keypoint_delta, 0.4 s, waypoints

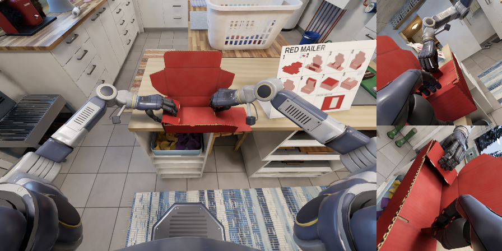R 132 478 432, -3 93 36, -98 -11 19, 0, tips 15 39 124, 21 49 125, 6 54 125, -12 59 121, -27 49 108. L -93 478 388, 49 87 4, -87 49 -7, 66, tips 15 -7 124, 21 -87 125, 5 -88 126, -12 -87 122, -27 -88 110. Base. Head 0 54. Camera 1425, 0 81 58, 100 0 0

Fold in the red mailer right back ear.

R501503502500501497500501497t507537479i498479489m499488494r500496499l501501500 L530503511439502496442548490t500492500i500501500m500500500r500503500l500502500 B500500500
